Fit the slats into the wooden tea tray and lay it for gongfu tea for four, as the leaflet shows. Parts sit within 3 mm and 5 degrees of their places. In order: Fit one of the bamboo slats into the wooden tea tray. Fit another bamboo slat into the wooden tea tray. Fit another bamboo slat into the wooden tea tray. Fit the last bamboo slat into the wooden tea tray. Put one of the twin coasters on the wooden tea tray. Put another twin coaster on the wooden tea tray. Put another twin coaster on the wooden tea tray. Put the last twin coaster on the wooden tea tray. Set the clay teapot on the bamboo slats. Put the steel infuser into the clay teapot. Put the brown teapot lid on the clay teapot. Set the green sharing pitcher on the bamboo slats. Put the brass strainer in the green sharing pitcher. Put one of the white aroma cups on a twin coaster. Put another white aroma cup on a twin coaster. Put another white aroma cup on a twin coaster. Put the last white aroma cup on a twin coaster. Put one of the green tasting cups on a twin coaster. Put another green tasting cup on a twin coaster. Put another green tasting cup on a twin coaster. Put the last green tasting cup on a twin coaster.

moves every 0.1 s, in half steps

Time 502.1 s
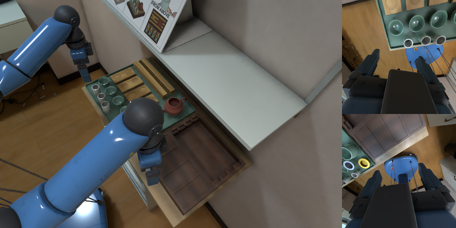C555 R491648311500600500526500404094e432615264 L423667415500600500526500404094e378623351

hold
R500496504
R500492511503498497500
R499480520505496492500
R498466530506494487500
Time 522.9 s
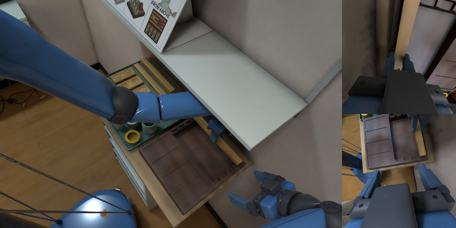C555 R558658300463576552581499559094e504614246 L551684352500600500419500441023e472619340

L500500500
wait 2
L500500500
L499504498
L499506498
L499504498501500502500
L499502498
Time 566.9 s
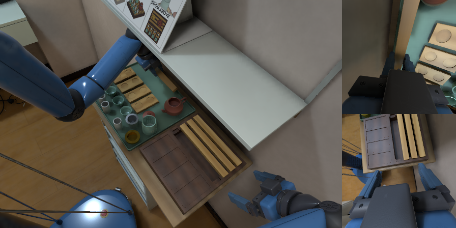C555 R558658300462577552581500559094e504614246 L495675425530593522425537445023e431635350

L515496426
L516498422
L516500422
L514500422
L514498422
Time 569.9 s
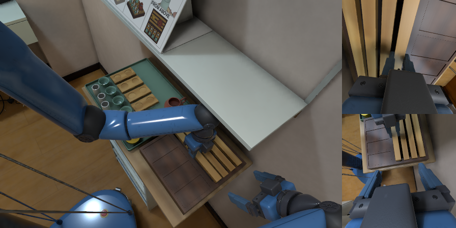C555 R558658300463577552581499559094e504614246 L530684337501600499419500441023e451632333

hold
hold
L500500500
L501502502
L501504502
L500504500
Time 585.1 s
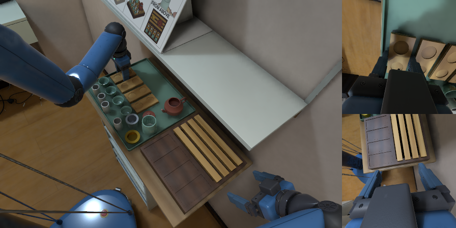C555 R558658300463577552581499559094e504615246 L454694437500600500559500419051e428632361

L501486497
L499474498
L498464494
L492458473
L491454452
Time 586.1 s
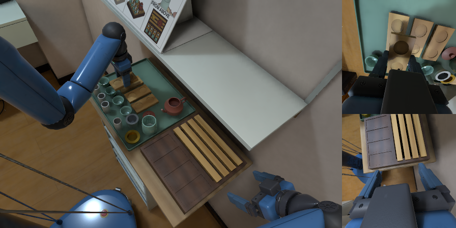C555 R558658300463577552581499559094e504615246 L460679414501600501559501419051e424637345

L538490429
L540492428501500497500
L541494427500500496500
L541492425
L541490425
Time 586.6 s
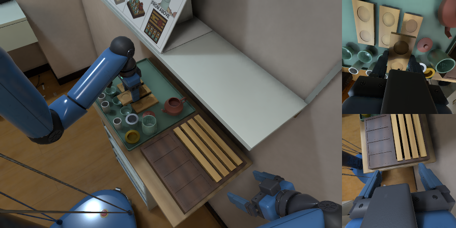C555 R558658300463577552581499559094e504615246 L471677393503600503559501419051e419638334

L541488425501500497500
L540488428
L540492430
L545498430
L545500430
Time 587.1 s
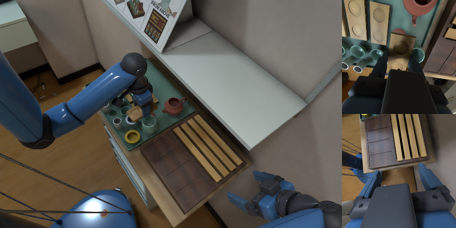C555 R558658300463577552581499559094e504615246 L482675374504600504559501419051e415638330

L542498429
L544498428
L545500432
L548500433
L550500433
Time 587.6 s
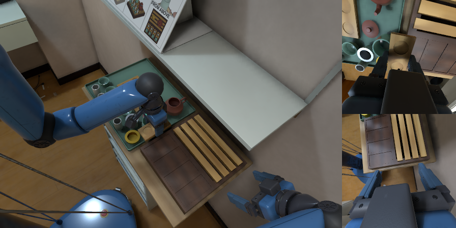C555 R558658300463577552581499559094e503615246 L495675354504600504559501419051e418638331

L549504431
L546508428498502501500
L546510428496502501500
L547510430
L545508432498500501500
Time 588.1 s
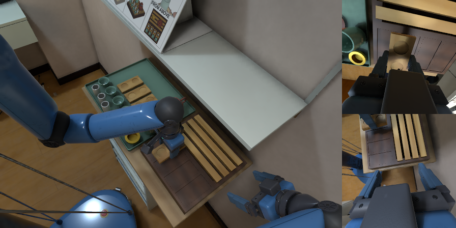C555 R558658300463577552581499559094e503615246 L507677335503600503558501419051e427638332

L544508433498500501500
L544512433496500501500
L543514431
L543510431498500501500
L544506433498500501500
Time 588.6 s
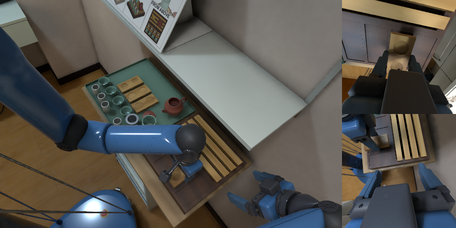C555 R558658300463577552581499559094e503615246 L519680316501600501558501419051e439635328

L541504438498500501500
L536504448498500501500
L524508466
L512510481
L503510490
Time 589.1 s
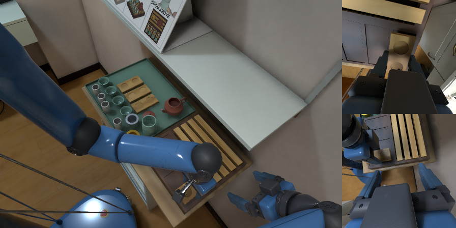C555 R558658300463577552581499559094e503615246 L526683305500600501558500419051e448632324

L502508495
L501510497
L501508497
L499506498
hold
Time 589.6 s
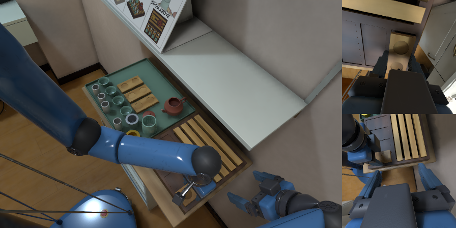C555 R558658300463577552581499559094e503615246 L527685305501600500558500419051e449632324

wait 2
L500500500
L500502500
L501504502499500503500
hold
L502500499
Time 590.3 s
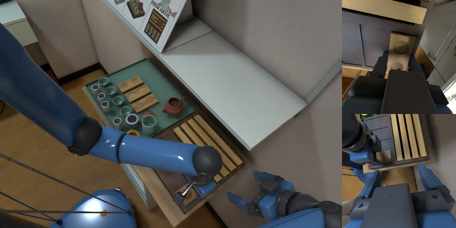C555 R558658300463577552581499559094e504615246 L527686305499600500558500419051e449632324

hold
hold
hold
L500502500
L500504500
L500504500
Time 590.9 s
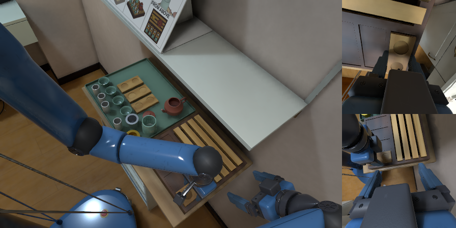C555 R558658300463577552581499559094e504615246 L527686305499600500558500419051e450632324

L498504501
L498504501
L498504501500500500500
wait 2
L498504501500500500514
L498504501500500500504
hold
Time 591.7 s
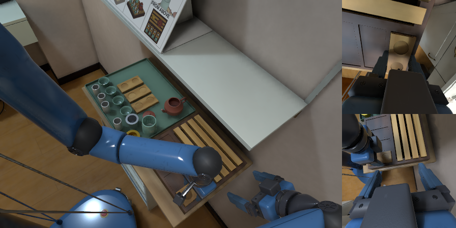C555 R558658300463577552581499559094e504615246 L527687305500600500558500419051e449632323

hold
hold
hold
hold
hold
L500492500
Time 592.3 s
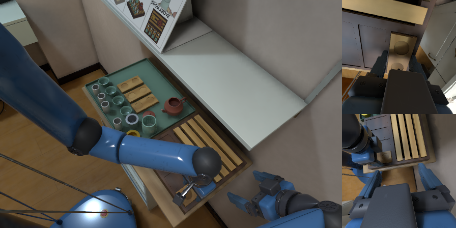C555 R558658300463577552581499559094e504615246 L527687305500600500558500419055e449632324

L501484502
L500478504
L494476513
L481480535
L466484557
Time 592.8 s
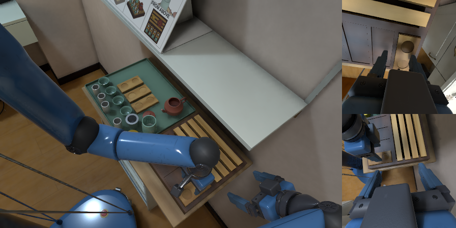C555 R558658300463577552581499559094e504615246 L524682311500600500558500419055e447633325

L456488576
L453490586
L448490590
L445490588
L446488586
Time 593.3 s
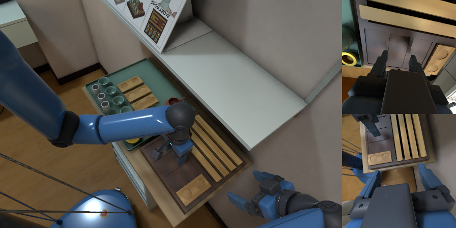C555 R558658300463577552581499559094e504615246 L510678334500600500558500419055e433637331

L448486585
L444488586
L444490586
L446492586
L449494587
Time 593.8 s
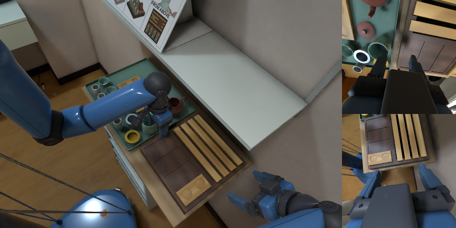C555 R558658300463577552581499559094e504615246 L495675358500600499558499419055e423638333

L450498589500498500500
L452498590
L457504591
L459510592
L457516591
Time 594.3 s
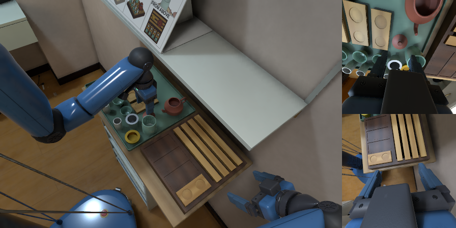C555 R558658300463577552581499559094e504615246 L482677383501600499559499419055e421638334

L455520591
L457520592
L459520592
L459520592
L459520592
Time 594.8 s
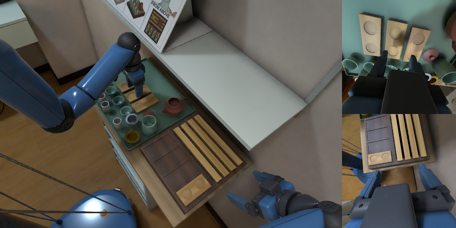C555 R558658300463577552581499559094e503615246 L470682407501600499559499419055e425637342

L463516586
L468516576
L478522555
L487528535
L492524518
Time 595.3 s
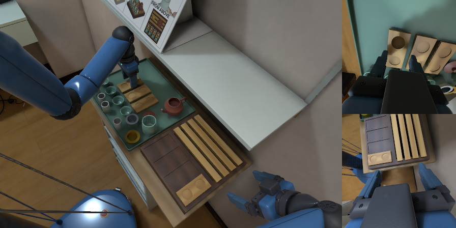C555 R558658300463577552581499559094e503615246 L464689423500600499559499419055e427635352

L495518508
L498514505
L497512503
hold
hold
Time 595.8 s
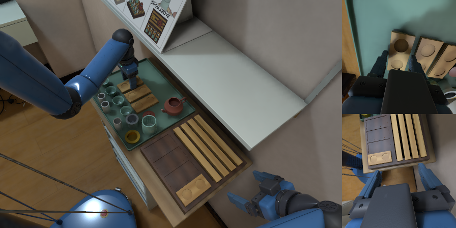C555 R558658300463577552581499559094e503615246 L463692424500600499559499419055e427635352

hold
L502504499
L502510499
L502510499
L501508502
L500504500
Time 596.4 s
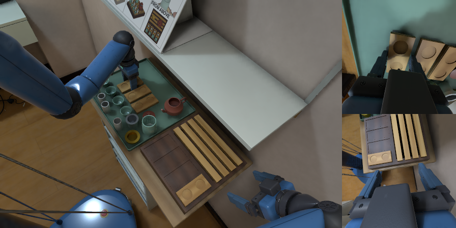C555 R558658300463577552581499559094e504615246 L463694424500600499559499419055e428635352

hold
L500498500500500500496
hold
L500500500
hold
hold
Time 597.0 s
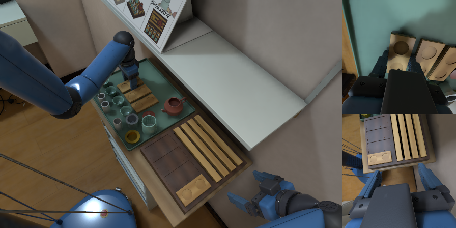C555 R558658300463577552581499559094e504615246 L463694424500600499559500419052e428635353

L500500500500500500496
hold
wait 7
L499494498
L499486498
L499474496
